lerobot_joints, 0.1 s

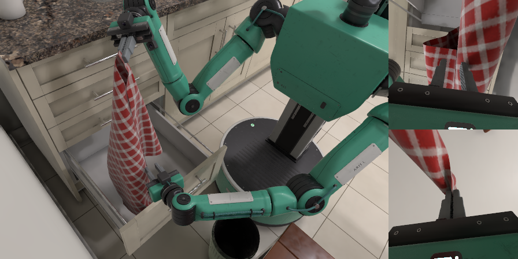R joints 45 9 27 115 60 -100 -5, 623 -314 961, 74 66 -13, -59 74 33, 2. L joints 46 -5 -48 50 101 -64 -84, 621 -214 562, -20 -93 -32, 98 -21 1, 26. Torso joints 369. Camera 911 163 1353, -51 -40 -76, -71 70 11
{"right_j1.pos": 44.7, "right_j2.pos": 8.5, "right_j3.pos": 26.6, "right_j4.pos": 115.3, "right_j5.pos": 60.5, "right_j6.pos": -99.6, "right_j7.pos": -5.4, "right_grip.pos": 2, "left_j1.pos": 46.1, "left_j2.pos": -4.7, "left_j3.pos": -48.2, "left_j4.pos": 50.3, "left_j5.pos": 100.5, "left_j6.pos": -64.0, "left_j7.pos": -84.0, "left_grip.pos": 24, "t1.pos": 368.6}

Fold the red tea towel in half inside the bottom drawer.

{"right_j1.pos": 44.7, "right_j2.pos": 8.5, "right_j3.pos": 26.6, "right_j4.pos": 115.2, "right_j5.pos": 60.6, "right_j6.pos": -99.5, "right_j7.pos": -5.5, "right_grip.pos": 0, "left_j1.pos": 46.5, "left_j2.pos": -6.4, "left_j3.pos": -48.1, "left_j4.pos": 47.8, "left_j5.pos": 100.3, "left_j6.pos": -63.7, "left_j7.pos": -85.0, "left_grip.pos": 24, "t1.pos": 368.6}
